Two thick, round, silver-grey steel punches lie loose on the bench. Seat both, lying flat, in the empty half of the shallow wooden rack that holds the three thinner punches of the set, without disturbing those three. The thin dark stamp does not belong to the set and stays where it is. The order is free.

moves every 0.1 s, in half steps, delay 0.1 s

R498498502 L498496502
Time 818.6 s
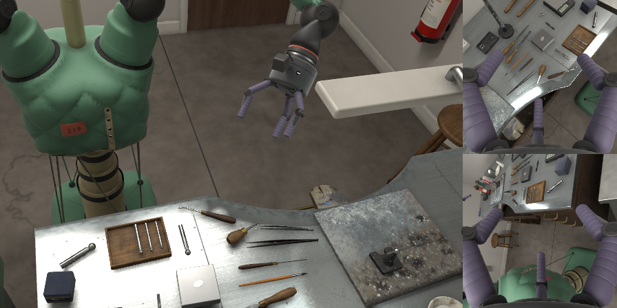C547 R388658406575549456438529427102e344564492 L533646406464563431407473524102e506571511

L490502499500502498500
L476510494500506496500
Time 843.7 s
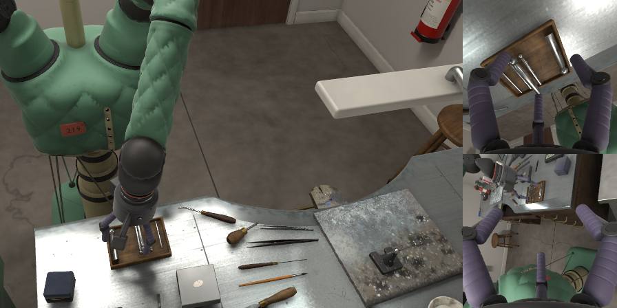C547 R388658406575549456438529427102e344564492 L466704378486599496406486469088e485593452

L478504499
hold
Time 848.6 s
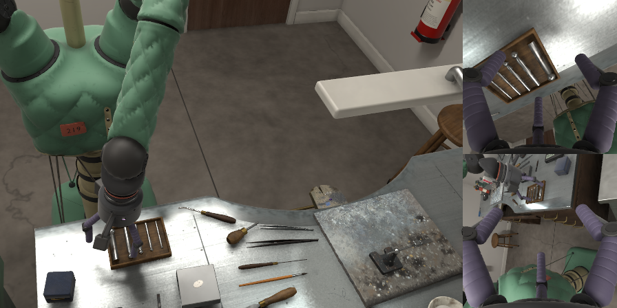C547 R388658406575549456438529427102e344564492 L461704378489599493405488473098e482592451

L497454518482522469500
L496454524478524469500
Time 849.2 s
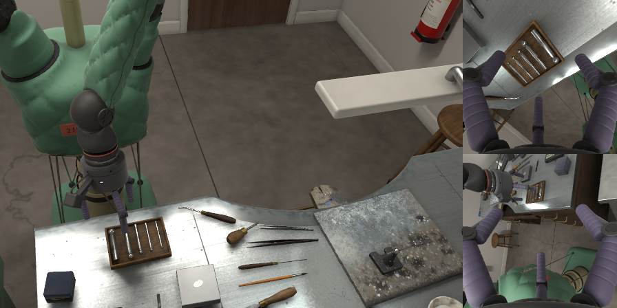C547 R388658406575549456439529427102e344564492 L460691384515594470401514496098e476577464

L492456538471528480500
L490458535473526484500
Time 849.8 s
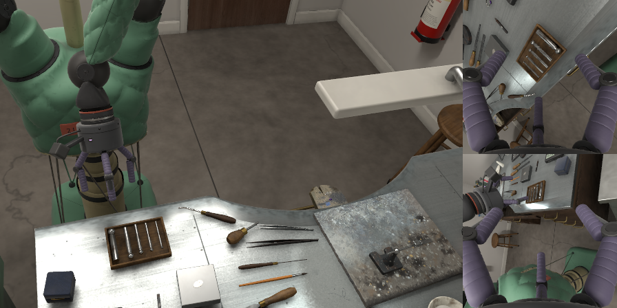C547 R388658406575549456438529427102e344564492 L457682392518583448405528512098e476569477

hold
hold
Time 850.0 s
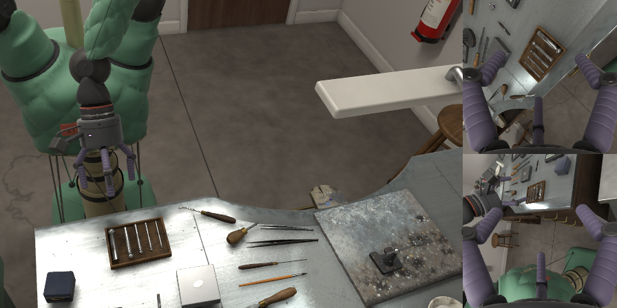C547 R388658406575549456438529427102e344564492 L457681392518582446405529512098e476568478

hold
hold
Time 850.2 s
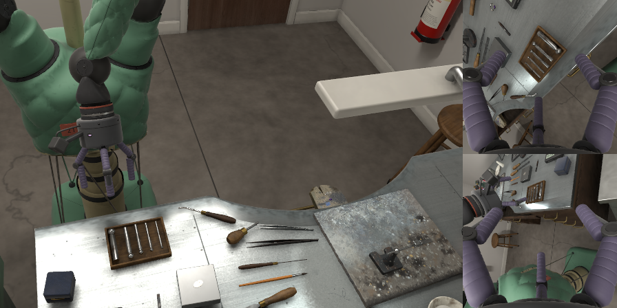C547 R388658406575549456438529427102e344564492 L457681392518582446405529513098e476568479

hold
hold
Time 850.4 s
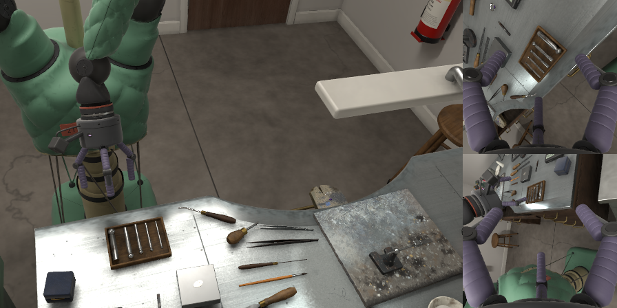C547 R388658406575549456438529427102e344564492 L457681392518582446405529512098e476568479

hold
hold
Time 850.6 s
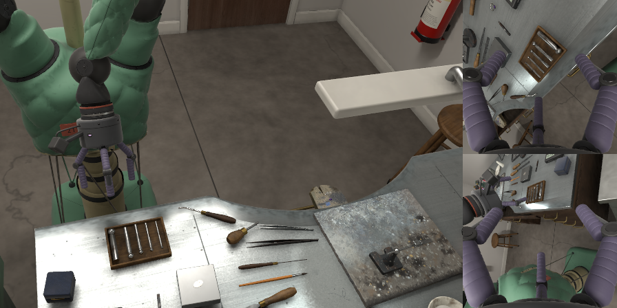C547 R388658406575549456438529427102e344564492 L457681392518582446405529512098e476568479

hold
hold
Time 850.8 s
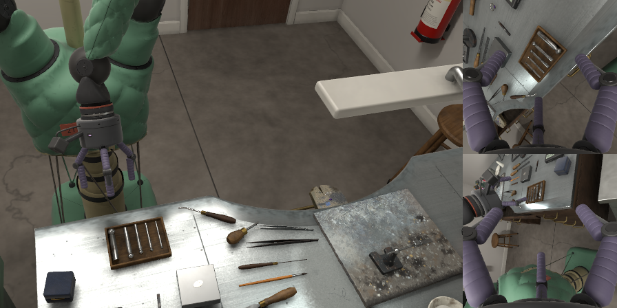C547 R388658406575549456438529427102e344564492 L457681392518582446405529512098e476568479

done
